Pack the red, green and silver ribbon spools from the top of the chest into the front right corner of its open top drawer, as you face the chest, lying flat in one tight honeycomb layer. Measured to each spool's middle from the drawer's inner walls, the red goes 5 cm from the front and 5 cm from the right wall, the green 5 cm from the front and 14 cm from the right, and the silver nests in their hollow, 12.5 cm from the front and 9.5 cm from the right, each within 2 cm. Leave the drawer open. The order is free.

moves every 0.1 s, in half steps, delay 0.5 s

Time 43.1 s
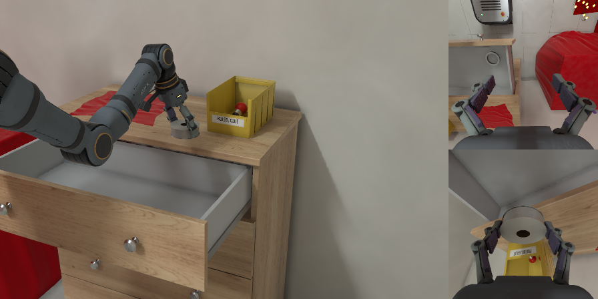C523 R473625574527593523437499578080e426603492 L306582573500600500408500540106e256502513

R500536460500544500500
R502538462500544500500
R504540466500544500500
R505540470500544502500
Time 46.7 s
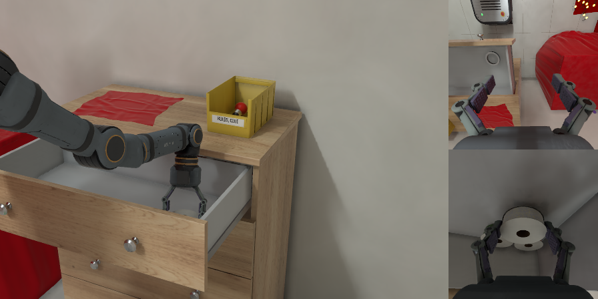C523 R475676534496594465599500489080e434603487 L306582573500600500408500540106e256502513

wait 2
R498498496
R498500494
R496502494
R496504492
R496504492
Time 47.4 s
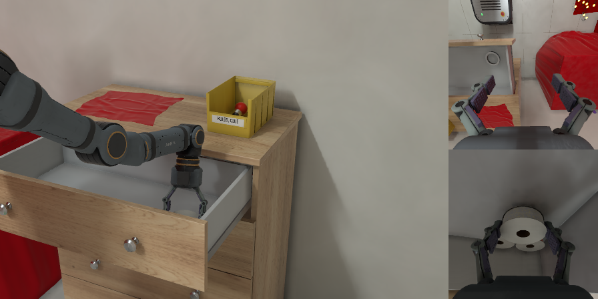C523 R475677534494594465599500484080e435601488 L306582573500600500408500540106e256501513

R494506490
R495506488
R495508488
R498508490
R496510492
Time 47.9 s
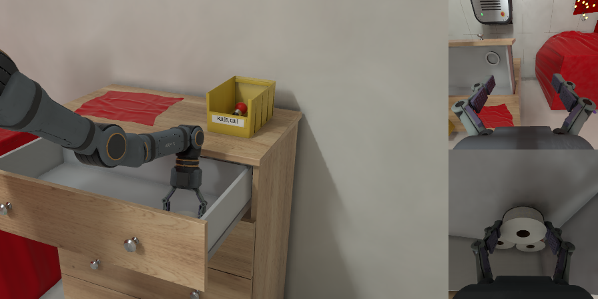C523 R474677534494594465599500484080e435602488 L306582573500600500408500540106e256501513

R498510496
R498510498
R500506498
R498498496
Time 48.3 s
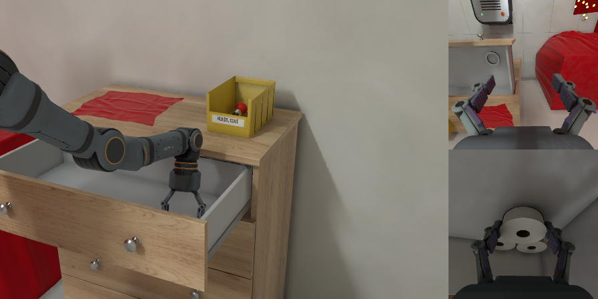C523 R474679533494594465599500484080e434604486 L306582573500600500408500540106e256501513

R498496496
hold
hold
hold
